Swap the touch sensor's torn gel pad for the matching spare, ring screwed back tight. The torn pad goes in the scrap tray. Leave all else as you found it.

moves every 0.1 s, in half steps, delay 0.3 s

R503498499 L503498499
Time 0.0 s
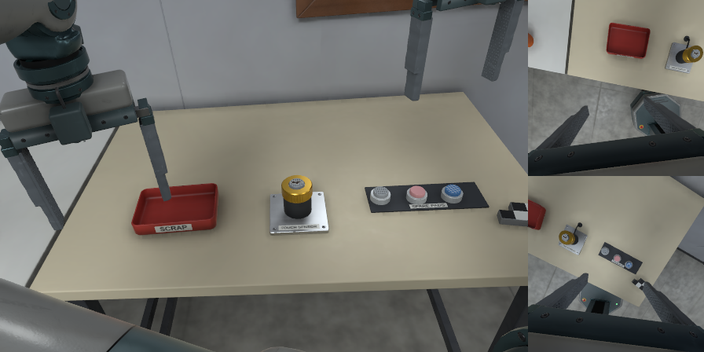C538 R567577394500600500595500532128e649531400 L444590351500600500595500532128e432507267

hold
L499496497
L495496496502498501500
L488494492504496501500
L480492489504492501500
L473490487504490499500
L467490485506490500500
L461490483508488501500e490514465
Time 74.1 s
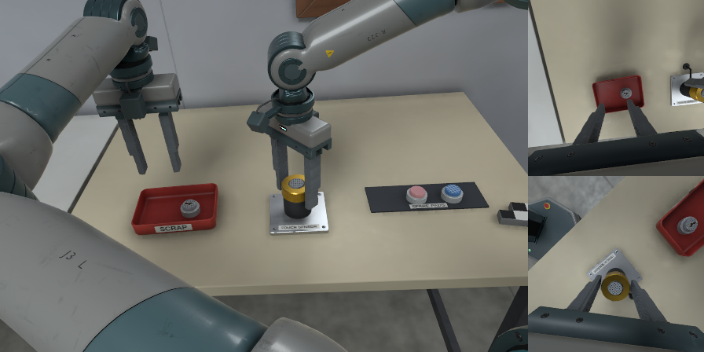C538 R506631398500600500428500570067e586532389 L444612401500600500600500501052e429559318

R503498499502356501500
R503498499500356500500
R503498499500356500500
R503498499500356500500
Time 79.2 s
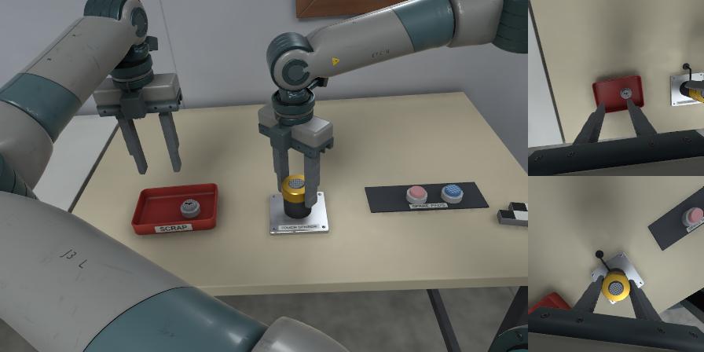C538 R506631398500600500564500423057e591550397 L444612401500600500600500501052e429559318

R503498499500644500500
R503498499500644500500
R503498499499644502500
R503498499499644502500e489474488
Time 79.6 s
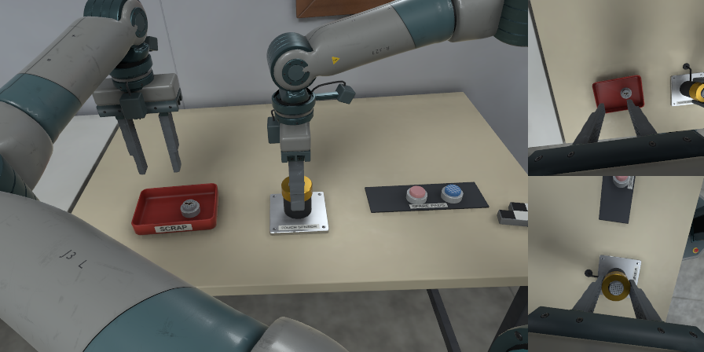C538 R506631398500600500487500401057e590547397 L444612401500600500600500501052e429559318

R503498499499644502500
R503498499499644502500
R503498499499644502500
R503498499499646502500
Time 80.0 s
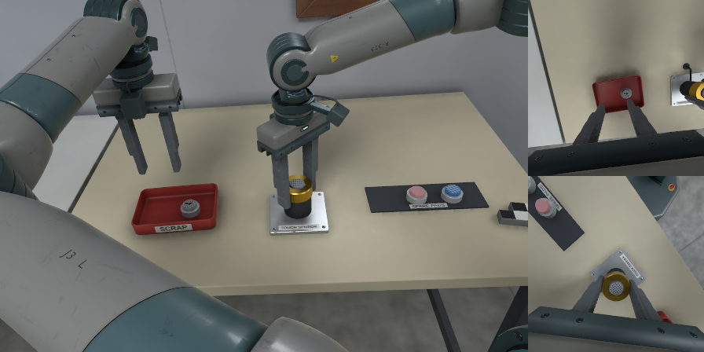C538 R506631398500600500419500442057e589542395 L444612401500600500600500501052e429559318

R503498499499646502500
R503498499500644500500
R503498499500644500500
R503498499500636500500
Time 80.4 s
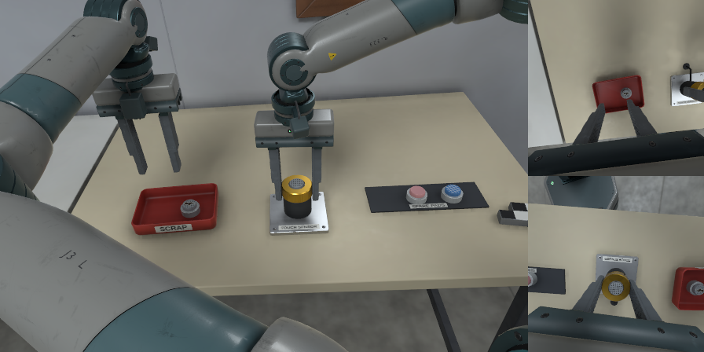C538 R506631398500600500402500519057e588537393 L444612401500600500600500501052e429559318

R503498499500600500500
R503498499500556500511
hold
hold
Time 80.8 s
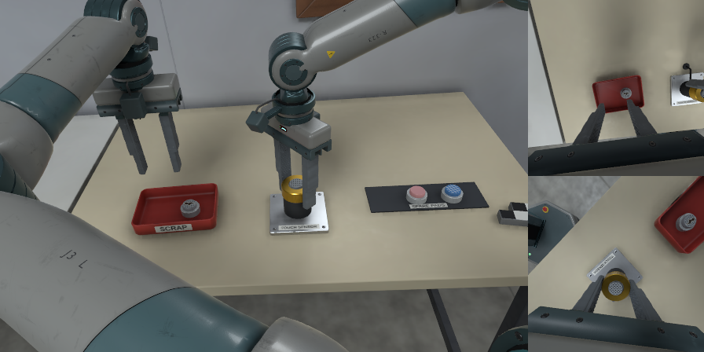C538 R506631398500600500447500585057e586532389 L444612401500600500600500501052e429559318

hold
hold
hold
R503498499502460501500
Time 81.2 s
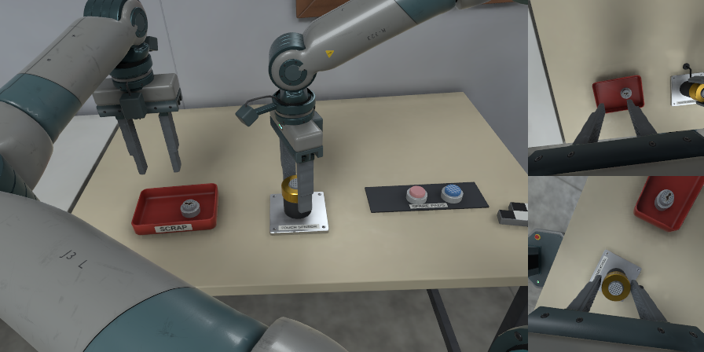C538 R506631398500600500469500595068e585530388 L444612401500600500600500501052e429559318

R503498499502422501500
R503498499500390500500
R503498499500380500500
R503498499500378500500
R503498499502378501500e506530514
